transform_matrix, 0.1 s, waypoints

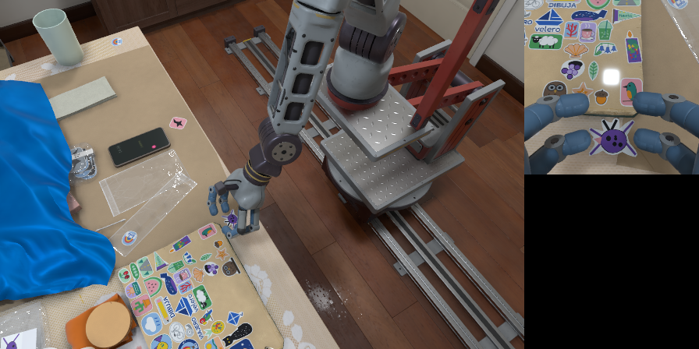R 825 189 70, 57 4 -82, 6 -100 0, 34, tips 18 -25 131, 18 25 130, -18 27 132, -18 -27 131. Camera 931 542 850, -27 -46 -85, -87 50 0
matrix: 0.818 0.061 0.572 0.825 0.048 -0.998 0.037 0.189 0.574 -0.003 -0.819 0.070; gripper: 0.034; thumb: 0.018 -0.025 0.131; index: 0.018 0.025 0.130; middle: -0.018 0.027 0.132; ring: -0.018 -0.027 0.131

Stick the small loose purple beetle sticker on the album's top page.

matrix: 0.820 0.107 0.562 0.857 0.090 -0.994 0.058 0.286 0.565 0.003 -0.825 0.070; middle: -0.018 0.018 0.128; ring: -0.018 -0.018 0.127
